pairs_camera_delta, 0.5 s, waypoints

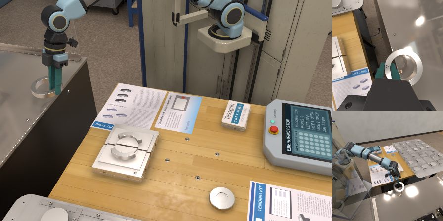R -384 -73 1126, -16 87 46, -81 -38 45, 17. Camera 847, -1 -74 -67

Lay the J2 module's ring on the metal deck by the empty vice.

position x=-77 y=-7 z=+54 rotation rx=+0.0 ry=+2.4 rz=+2.8 grip=-10
